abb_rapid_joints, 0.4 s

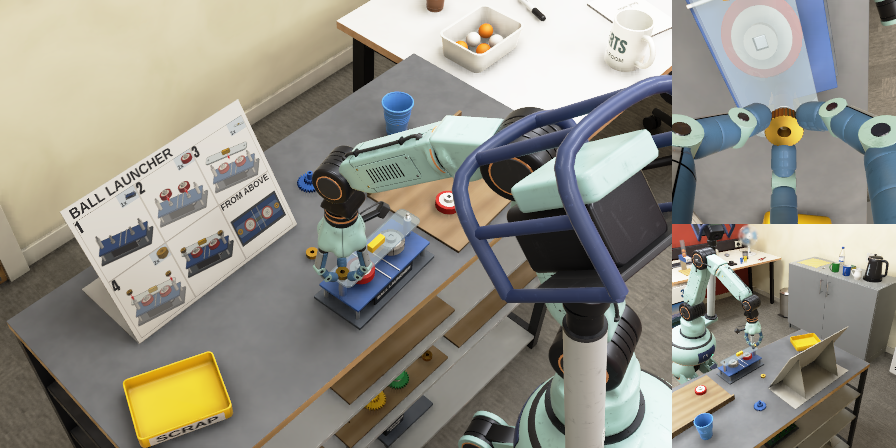R joints 1 10 107 1 53 -123, 428 -4 118, -1 1 -100, -53 85 1, 20, tips 0 -18 145, 16 9 146, -16 9 145. Torso joints 149. Base. Camera -67 864 1367, 34 -58 -75, -87 -49 -2
MoveAbsJ [0.9,9.7,106.7,1.0,52.6,-123.2], vmax, fine, tool0;
g_MoveTo 20.4;
Set_thumb [0.0,-18.1,145.5];
Set_index [16.1,8.5,145.8];
Set_middle [-15.9,9.0,145.3];
Set_torso [149.4];
Set_base [0.0,0.0,0.0];

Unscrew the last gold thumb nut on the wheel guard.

MoveAbsJ [0.6,9.4,106.8,0.4,52.3,-165.5], vmax, fine, tool0;
g_MoveTo 6.3;
Set_thumb [0.0,-14.2,144.5];
Set_index [11.1,5.5,143.8];
Set_middle [-10.9,7.0,143.3];
Set_base [-0.1,0.0,0.0];
